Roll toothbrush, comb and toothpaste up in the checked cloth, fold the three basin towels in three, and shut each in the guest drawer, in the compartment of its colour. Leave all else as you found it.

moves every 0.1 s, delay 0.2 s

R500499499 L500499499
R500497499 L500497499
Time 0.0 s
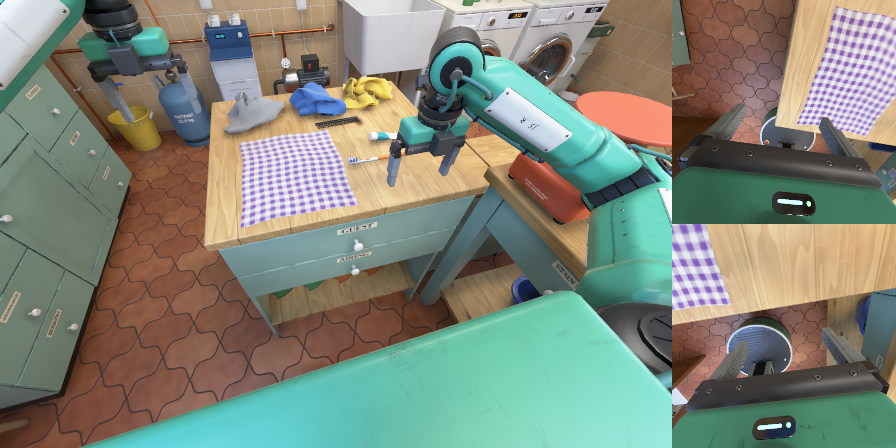C551 R545593354500600500596500528110e624577329 L419567370500600500596500528110e377550296

R500492499e498494501 L500492499e501494501
R499485499e499486501 L500485498e501486501
R499479498e499481501 L500479498e501481501
R500475498e498479502 L499475498e502478501
R500474499e497479503 L499475499e502478502
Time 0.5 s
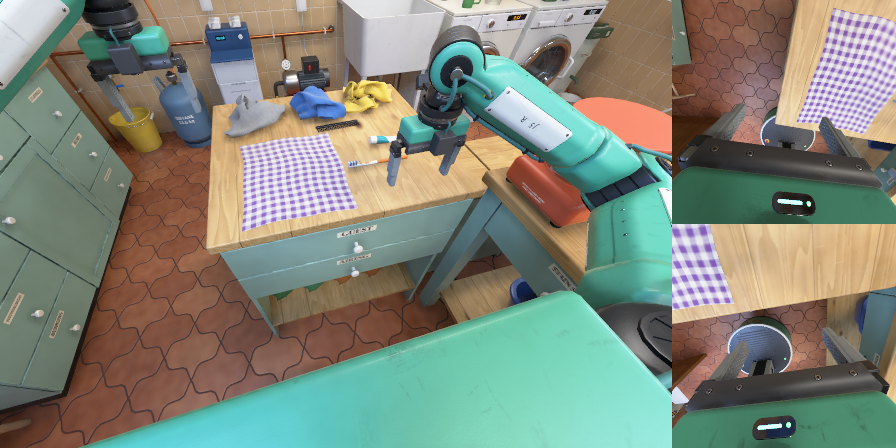C551 R545593354500600500596500528110e624578328 L419567370500600500596500528110e378551296

R499477499e497481502 L500477499e502480502
R499479499e498480501 L500479499e501480501
R500478499e499479501 L500478498e501479501
R500479499e499481501 L499480498e501481501
R499480498e498482501 L499480499e501482501
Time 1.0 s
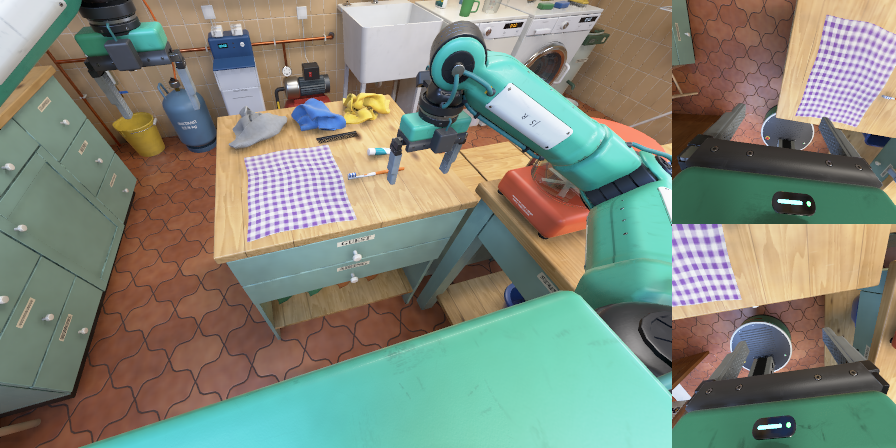C551 R545592354500600500596500528110e624578329 L419565370500600500596500528110e378551296

R499479499e499480501 L499479499e501480501
R500479499e499480501 L500479498e501480501
R500480499e499482501 L500480498e501481501
R500480498e498482501 L500481499e501482501
R499481498e499481500 L500481499e501482501
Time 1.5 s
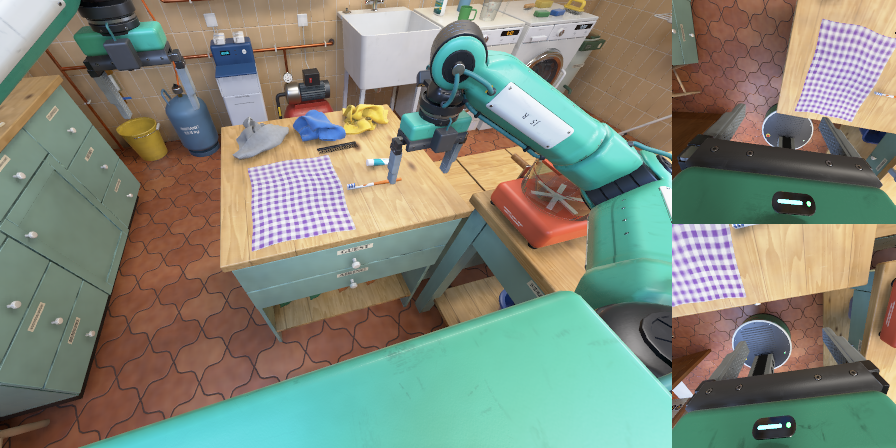C551 R545591354500600500596500528110e624577329 L419565370500600500596500528110e378550296

R499484499e500481499 L500484498e500483501
R500490499e500488500 L499490498e499489501
hold
hold
hold
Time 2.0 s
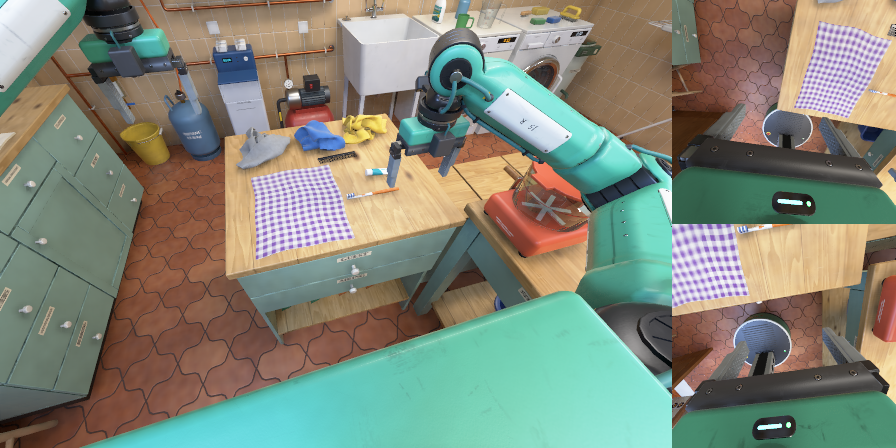C551 R545594354500600500596500528110e625577328 L419567370500600500596500528110e377551296

hold
hold
B502498500
B509492500
B518483500
B528474500
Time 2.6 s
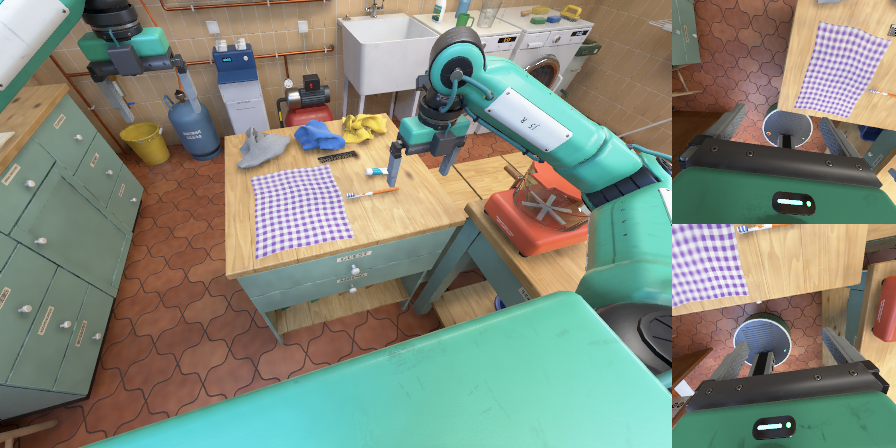C551 R545593354500600500596500528110e625577329 L419567370500600500596500528110e378550296

B536467500
B542462500
B545459500
B545459500
B542461500
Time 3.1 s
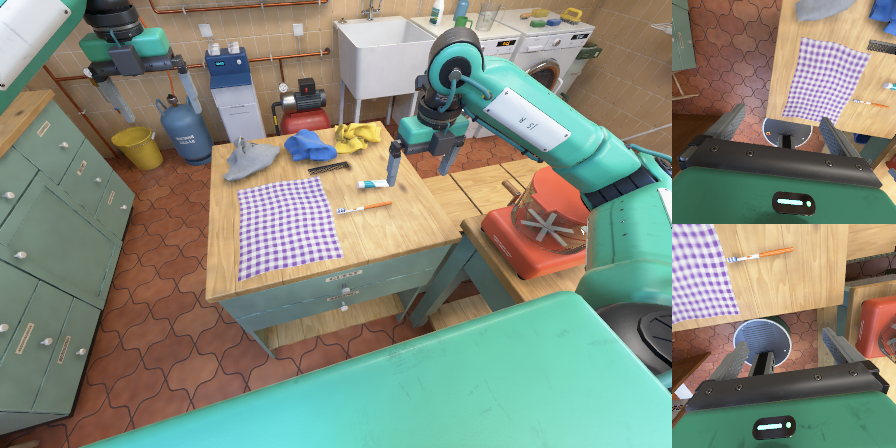C551 R544593355500600500596500528110e624577329 L419567370501600500596499528110e378551296

B537466500
B530472500
B522480500
B512489500
hold
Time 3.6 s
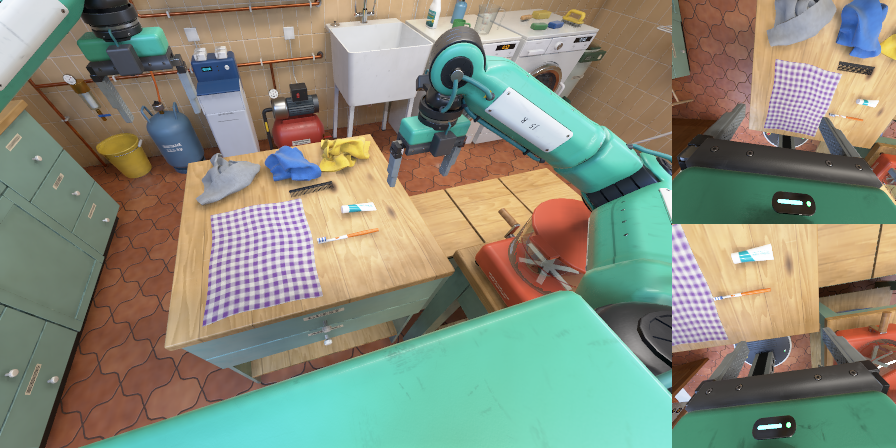C551 R544593354500600499596500528110e624577327 L419567369500600500596500528110e377550294

hold
hold
L501500501
hold
hold
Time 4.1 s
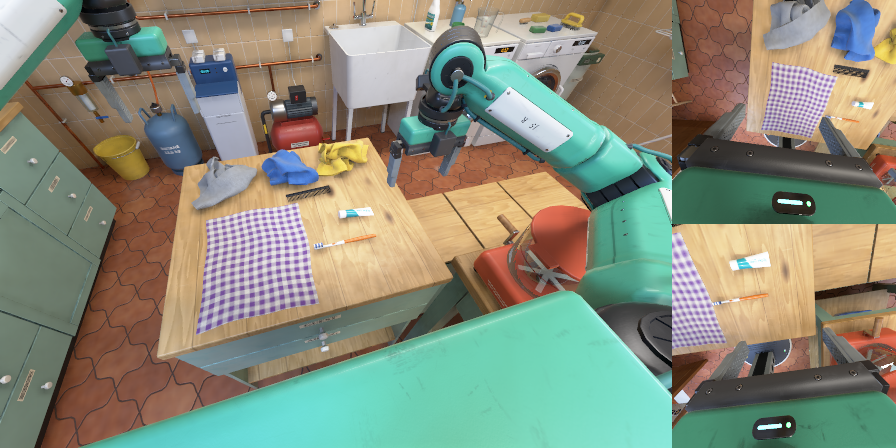C551 R545593354500600500596500528110e625577329 L419567369501600500596499528110e377550296

hold
hold
hold
hold
R499500499
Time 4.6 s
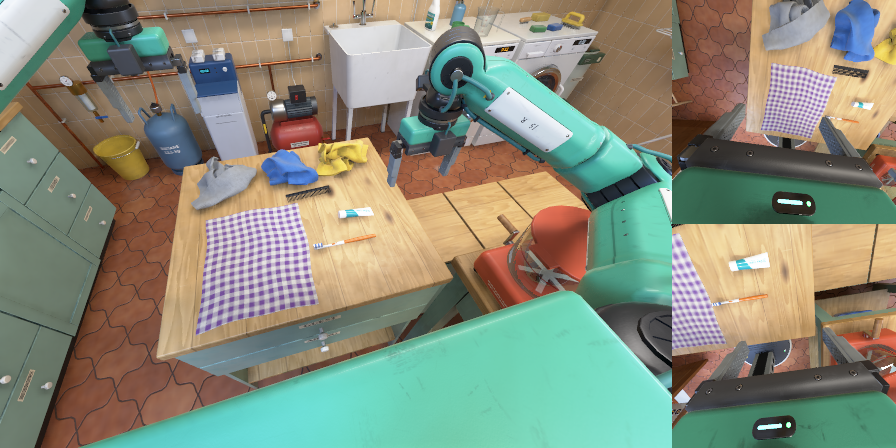C551 R545593354500600500596500528110e625577328 L419567370500600500596500528110e377550296

R497500498499500501500
R492501496497500503500
R487502495495499505500e496501503
R482503493493499507500e495500504
R478503491492500509500e494502504
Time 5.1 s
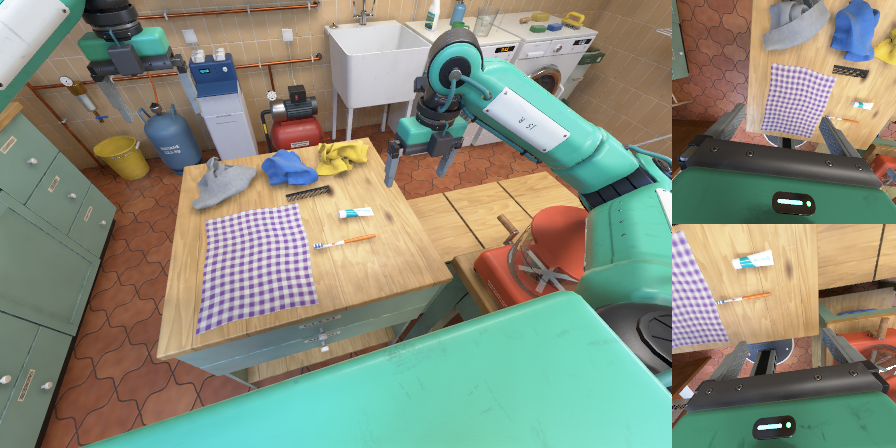C551 R542594354497600497596504528110e624578329 L419567370500600500596500528110e377550296

R473504489489501510500e494502505
R468502487487501512500e490502507
R463500486485502514500e490503507
R460497485482503515500e489502508
R457494485480505516500e488504508
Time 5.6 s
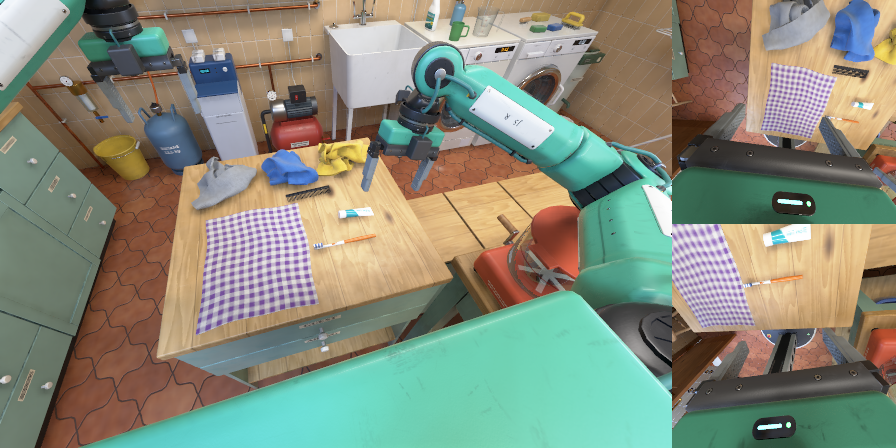C551 R528596349479595477593527525110e621578331 L419567370500600500596500528110e377550296

R454489486478507517500e488504508
R452485488475509517500e488503508
R451480493473512517500e485503509
R449476499471515517500e486504508
R448473508468517516500e484504509
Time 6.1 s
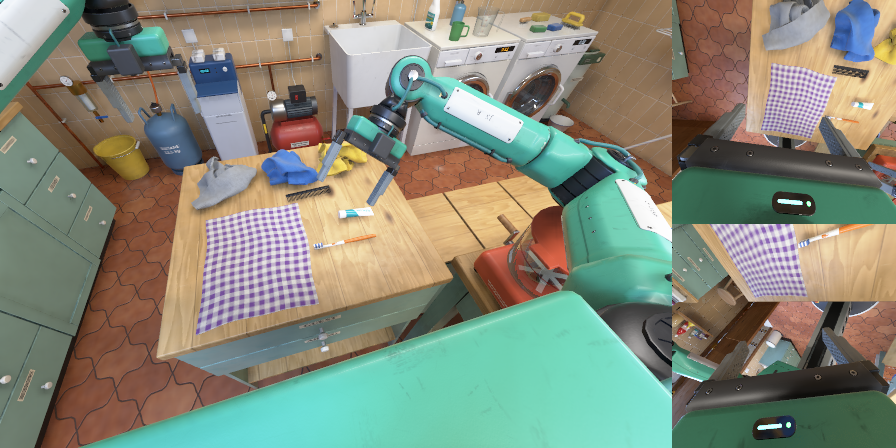C551 R504591342449568448581558495110e615579335 L419567370500600500596500528110e377550296

R449472518466520514500e481504510
R450474530465523512500e482504509
R451478542464526510500e481503509
R455484553464528508500e480503509
R460492560467530506500e481503508
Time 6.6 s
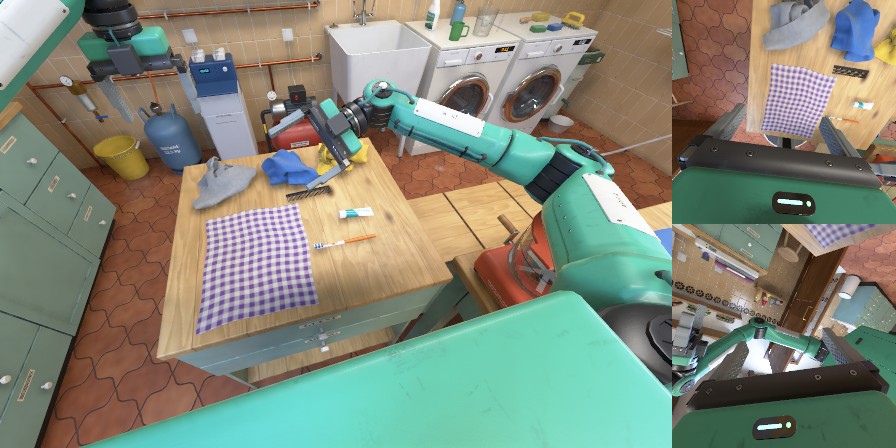C551 R477578352417516447553553434110e606580340 L419567370500600500596500528110e378550296

R465502565469531504500e481503508
R471511566472531501500e480502508
R476519562475531498500e480503507
R480525555477530496500e480503506
R484530546479528494500e480503506
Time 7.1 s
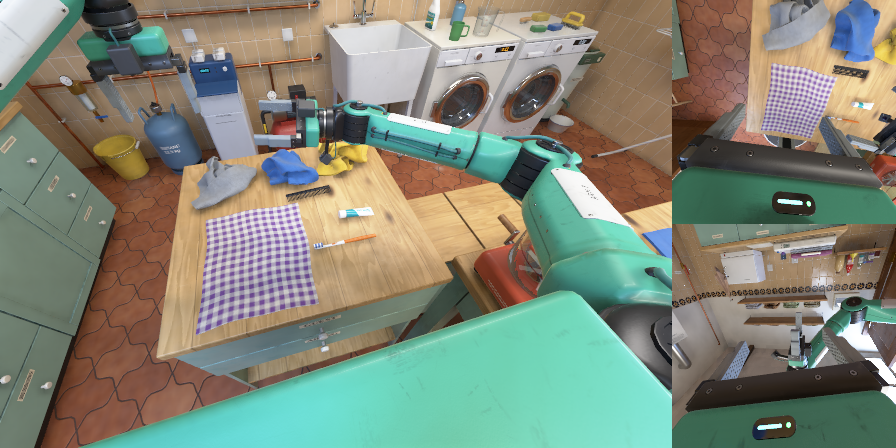C551 R457578385400492497503505400110e596581344 L419567370500600500596500528110e378550296

R487534538481527492500
R491537530482526491500e479504505
R495540524483525489500e477504505
R500544518483524487500
R505545513482524487500
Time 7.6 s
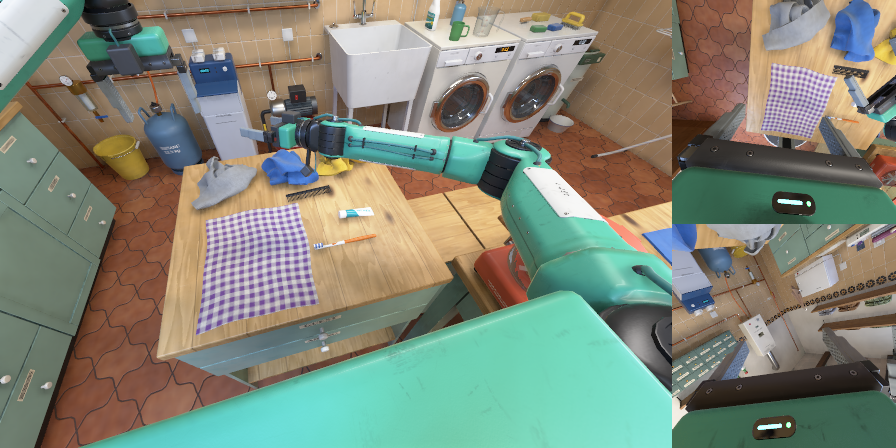C551 R450596407411512545454473416110e586582347 L419567369500600500596500528110e378550296

R512546510479525488500
R519547510473528490500
R526543510467531495500e478493505
R529535507465533499500e479486506
R528526504467533502500e483484505
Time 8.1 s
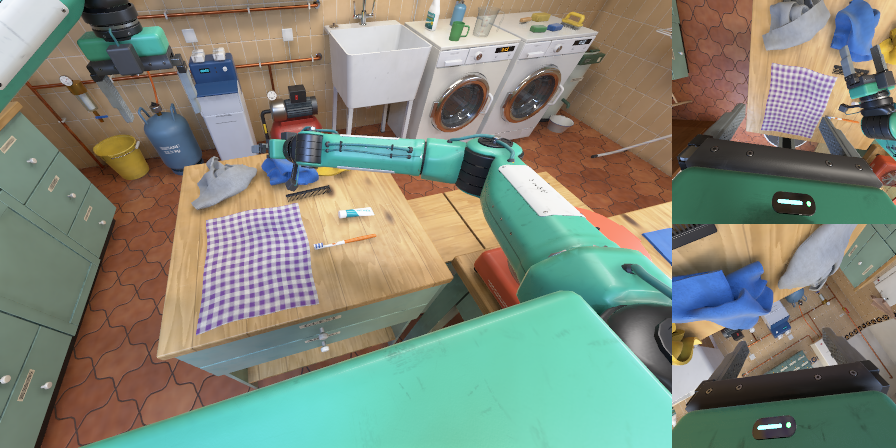C551 R456621415445553565417459463110e575582350 L419567369500600500596500528110e378550296

R526520499470532503500e483484505
R524515495473531502500e484485504
R522509491475529501500e486487503
R519506487477528500500e484489503
R517503486479526499500e486488502
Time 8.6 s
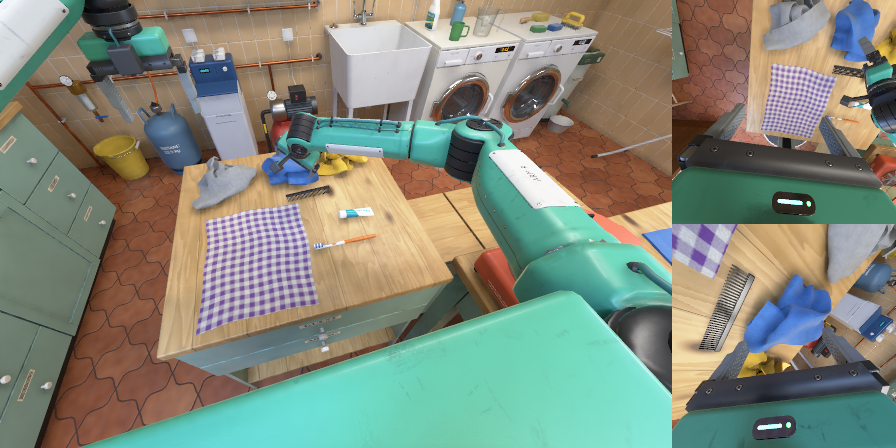C551 R470634416478585548420456540110e568574352 L419567369500600500596500528110e378550295

R513500485481523499500e486488502
R511496485483521499500e489489501
R509495485485519499500e489492501
R507494487487516499500e489493501
R506494487489514498500e491494500
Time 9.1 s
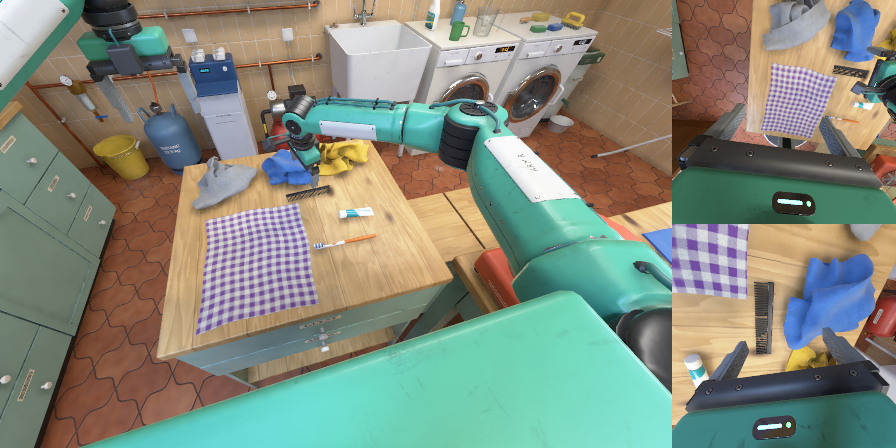C551 R478635408494598520448480583110e563567353 L419567369501600500596500528110e378550295

R505494489490512498500e491496500
R503494491492509499500e492497500
R503495493494507499500e493498500
R502495495496505499500
R501497496
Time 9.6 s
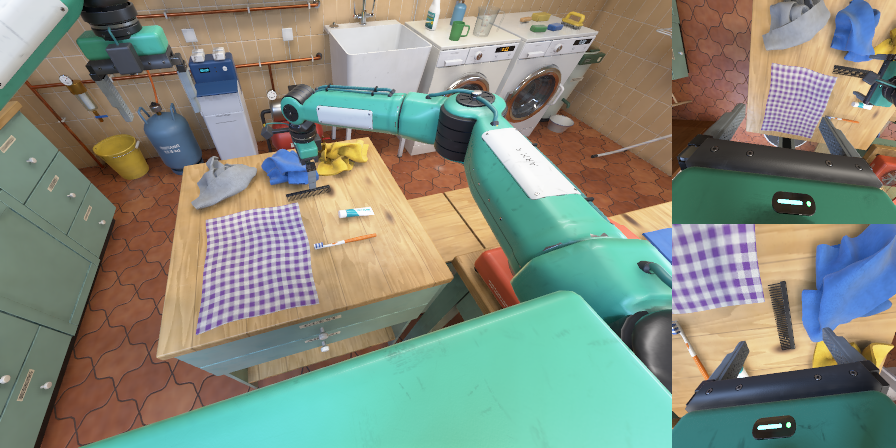C551 R480632403499600503468497595110e560563353 L419567369501600500596500528110e378550295

hold
R501499499500500500500
hold
hold
hold
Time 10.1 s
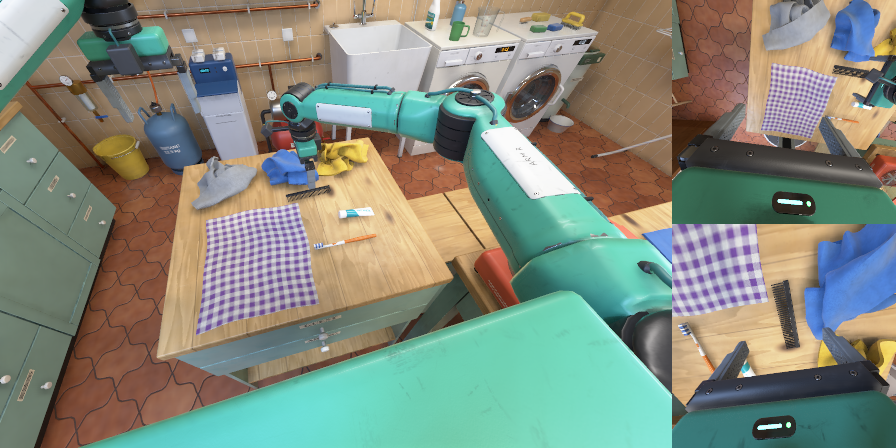C551 R480632402500600500472500596110e559563353 L419567369501600500596500528110e378550295

hold
R501499498
R501498498
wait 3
R500504499500500500460
R499511500500500500460
R499518501500499500460
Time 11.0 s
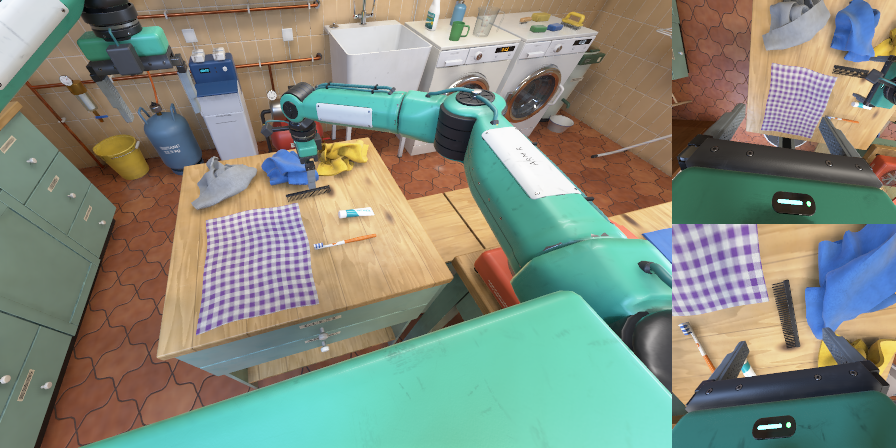C551 R480632402500600500472500596110e560563353 L419567369501600500596500528110e378550295

R499523501500498500460
R498525501500498500478
R498524501
R499521500501499500500e491510498
R500517499
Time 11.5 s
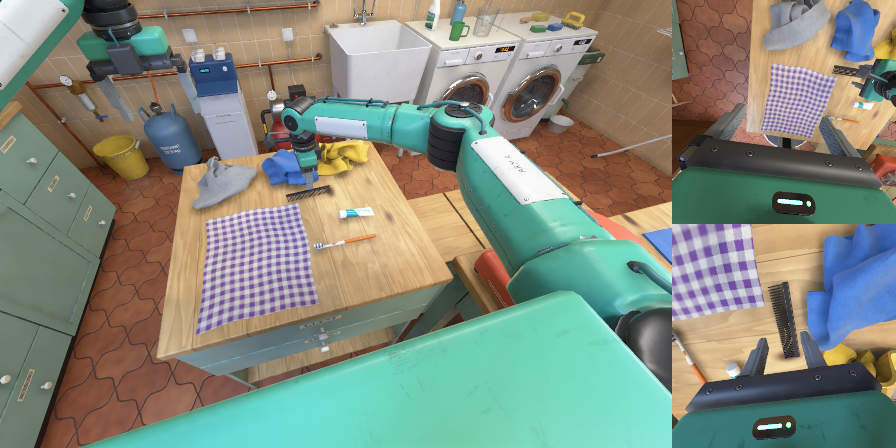C551 R479642403500600499470501595048e557569353 L419567369501600500596500528110e378550295

R501513499
R501512499
R501509499
R500506499
hold
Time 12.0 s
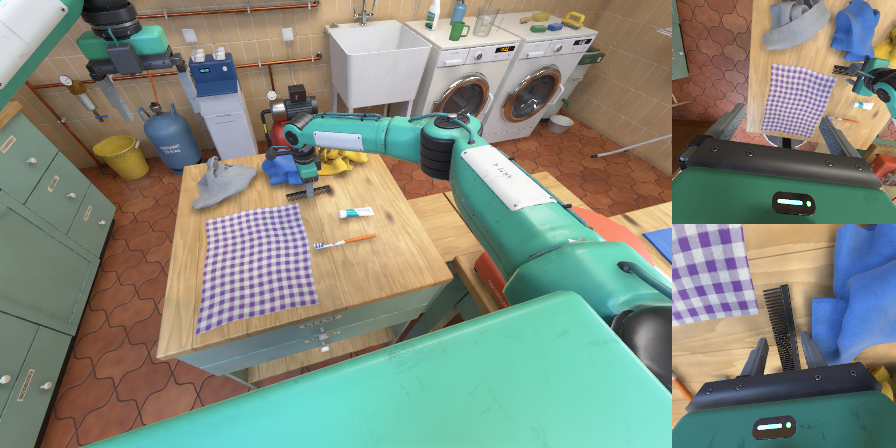C551 R479651403500600500469500595048e554573352 L419567369501600500596500528110e378550296

hold
R501499499
hold
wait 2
R500501499
R500502499
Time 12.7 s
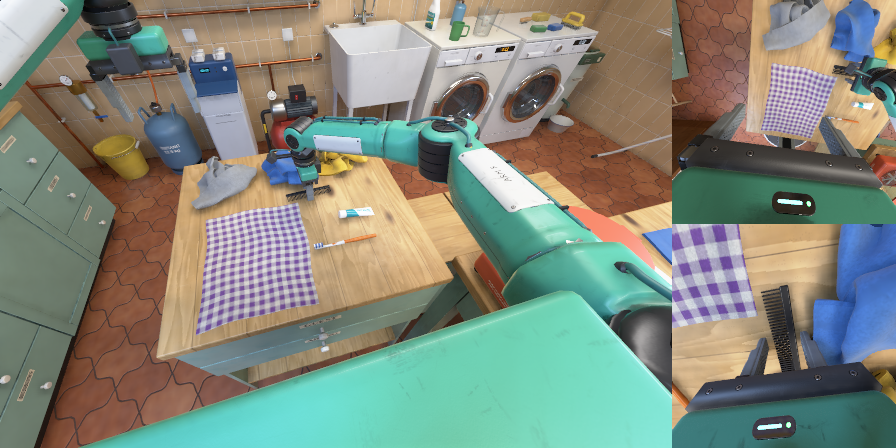C551 R479653403500600500469500595048e554574352 L419567369501600500596500528110e378550295

R501503498
R501503499
hold
R501504499
hold
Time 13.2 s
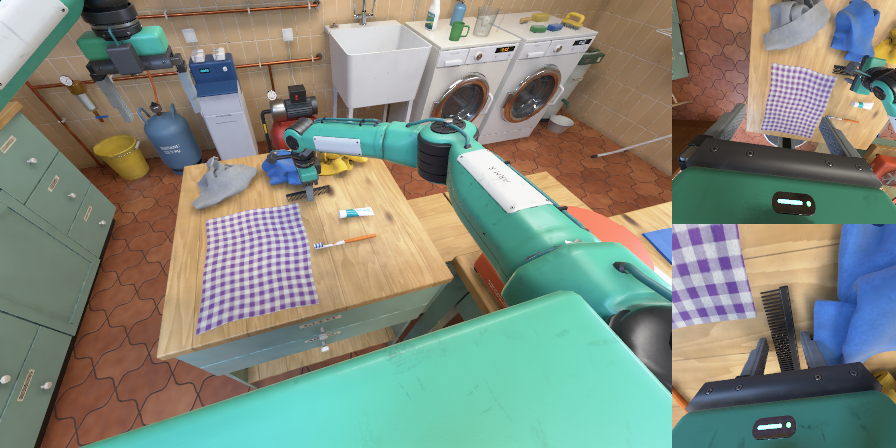C551 R479654404500600500469500595048e554575352 L419567369501600500596499528110e378550296

hold
R501501499500500500492
R501499499
hold
hold
hold
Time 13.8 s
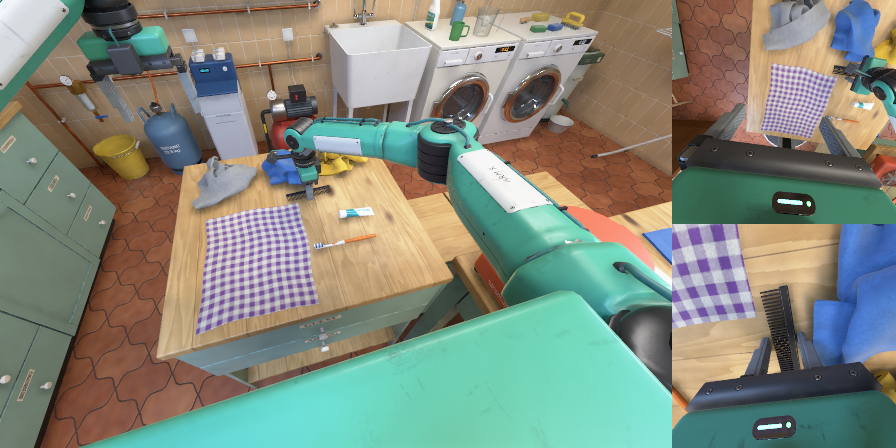C551 R479654403500600500469500595040e554575352 L419567370501600500596500528110e378550296

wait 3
R501499499500500500496
hold
R501499499500500500496
R501499499500500500496
R501499499500500500496
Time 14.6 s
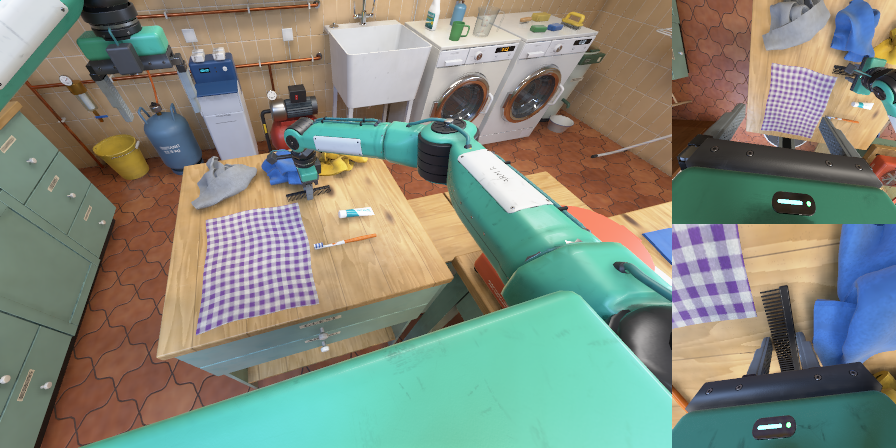C551 R479654403500600500469500595033e554575352 L419567369501600500596500528110e378550296

hold
R500499499500500500496
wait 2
R500495498500500500505
R500490498
R500484497
R499481495
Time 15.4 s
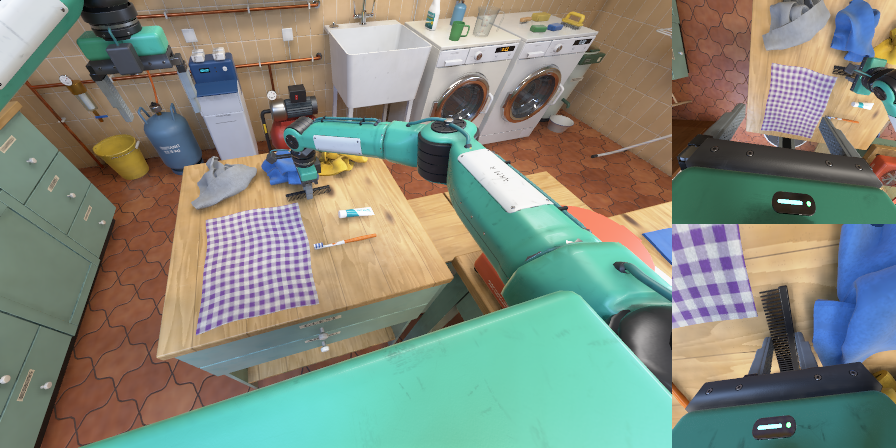C551 R479653403500600500469500595033e554574352 L419567369501600500596500528110e378550295

R494483489
R488487482e496492500
R481493474e490495500
R476497468500501500500e488498499
R474500465
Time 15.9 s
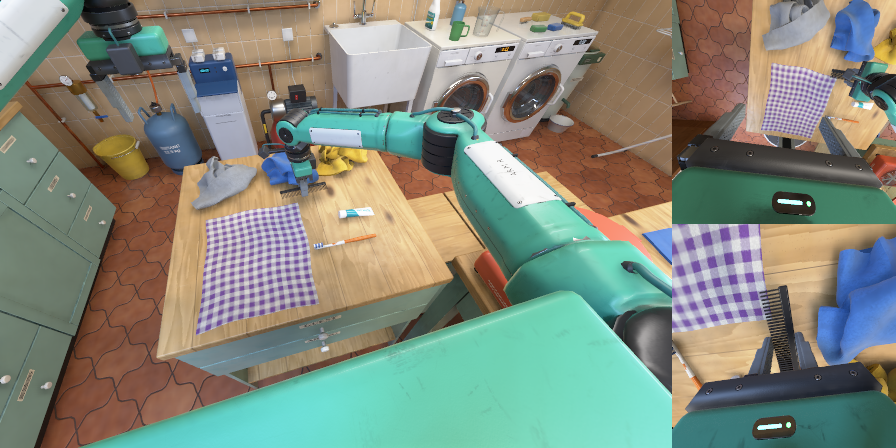C551 R475645398500600500469500595033e555570353 L419567369501600500596500528110e378550295

R473499464
R473499464
R474499466500501500500
R474499466e478500497
R474499466
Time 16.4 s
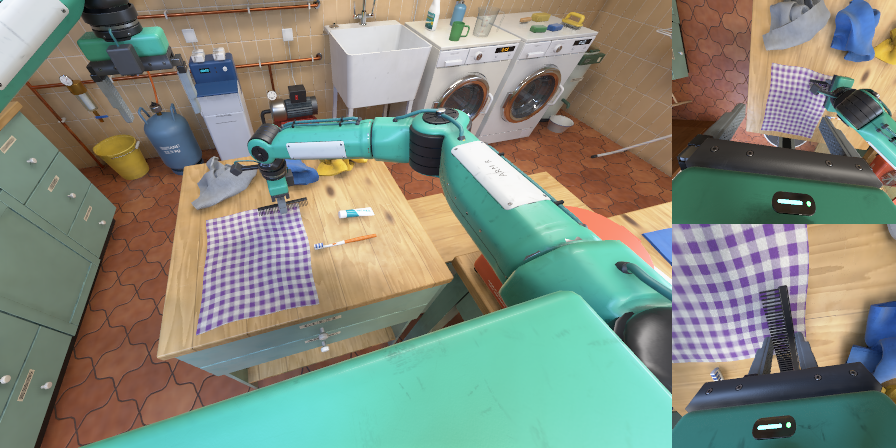C551 R460645379500600500470500595033e549570352 L419567369501600500596500528110e378550296

R474499467500501500500
R476500469
R483504476
R490509485
R495513492
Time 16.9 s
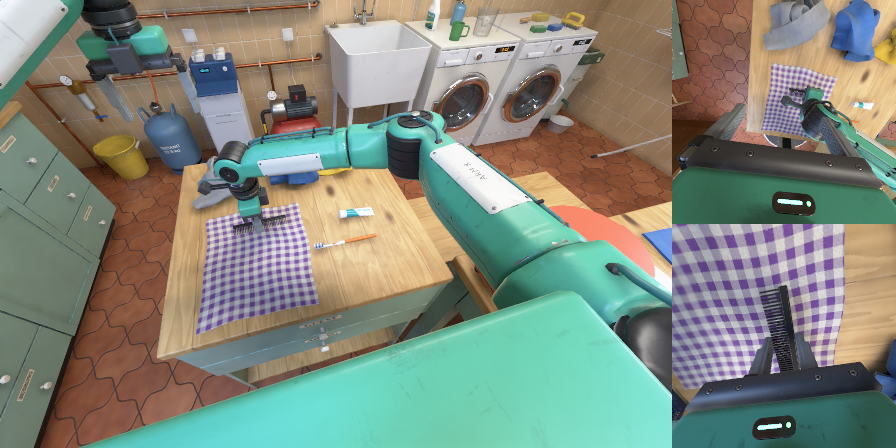C551 R447646363501600500471500596033e538570350 L419567369501600500596499528110e378550296

R498514497500500501500
R500511498
R500507498
R500503498
hold
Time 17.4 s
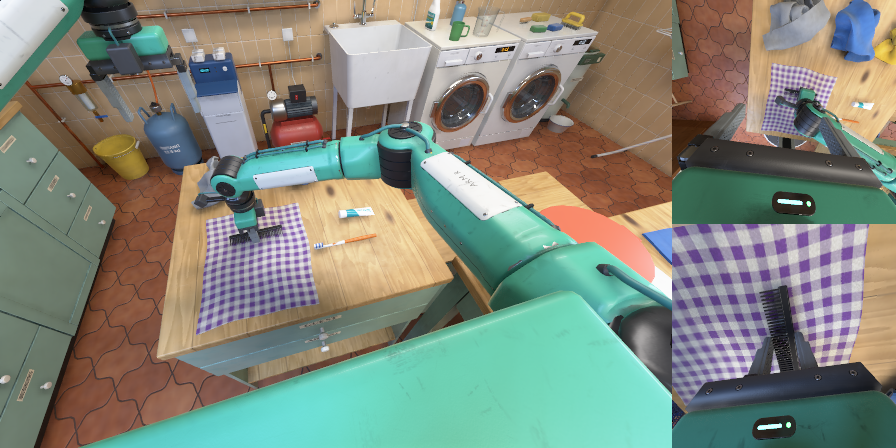C551 R444652359500600500472500596033e535574349 L419567369501600500596499528110e378550296

hold
hold
hold
R502499500
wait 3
R501499500500500500514
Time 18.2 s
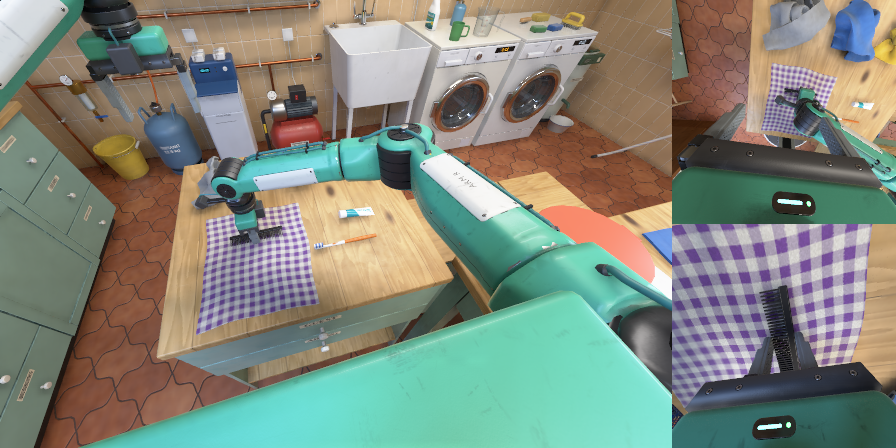C551 R444653360500600500472500596033e534575349 L419567369501600500596499528110e378550296

R501499500500500500511
R501500499
hold
R501499499
hold
hold
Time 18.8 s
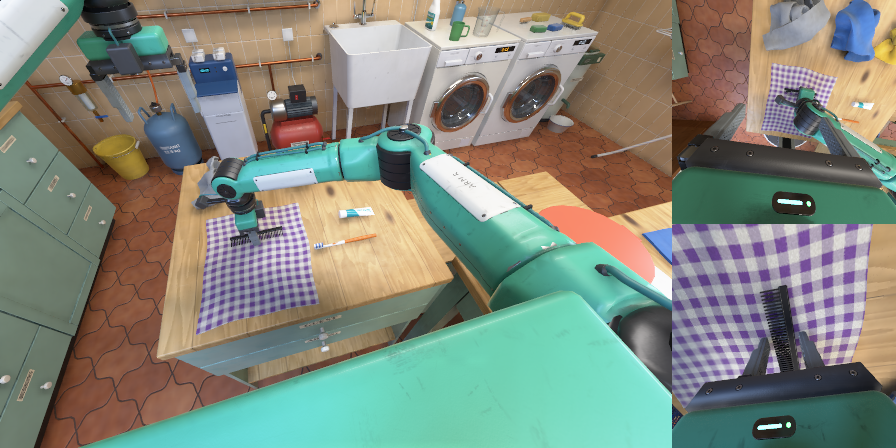C551 R444653360500600500472500596044e534575348 L419567369501600500596499528110e378550296

hold
R501494499500500500496
R502488499e500492501
R506482500
R511480499
R523485498500501500495
R535492497
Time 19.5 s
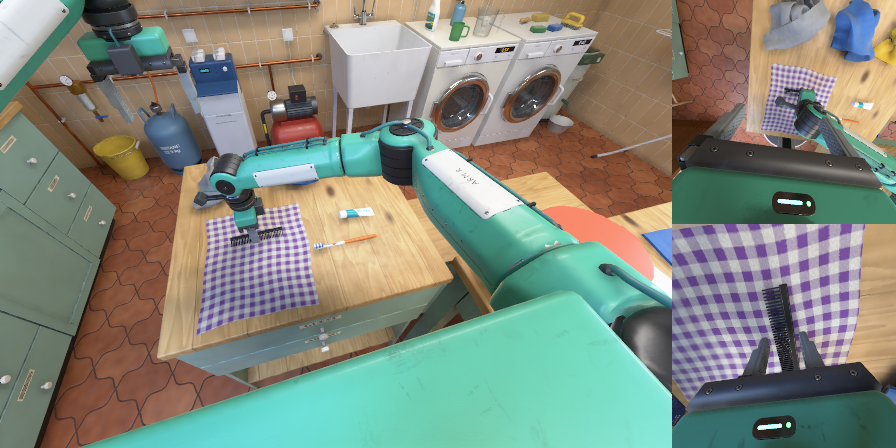C551 R445649360500600500471500596041e536572349 L419567369501600500596499528110e378550296

R543497496e539496507
R545498496e542496505
R545498496e542497503
R545499496e542498501
R545499496500501500500e541497499
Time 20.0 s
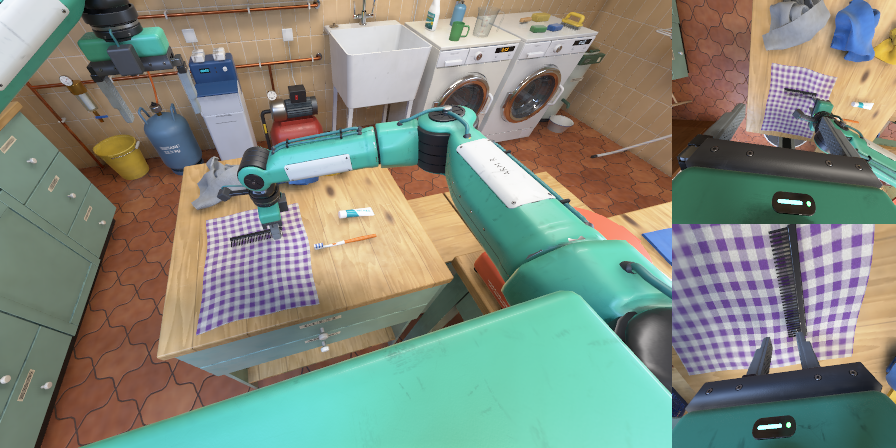C551 R463645358500600500472500596036e554569353 L419567369501600500596499528110e378550296

R545498496e541497497
R545498495e539495496
R544498495
R544498496499501499500
R543498497
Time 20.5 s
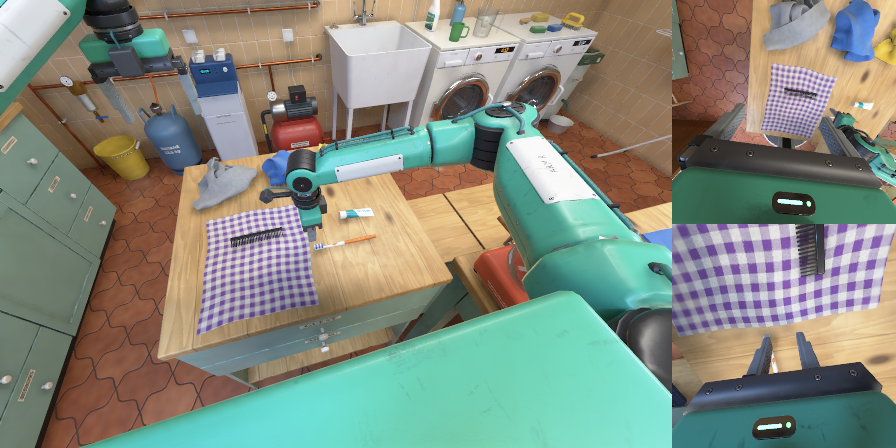C551 R487644357499600500473499596036e577566352 L419567370501600500596500528110e378550296

R537503497
R529507497500500500500
R518508498
R509507499
R504504499
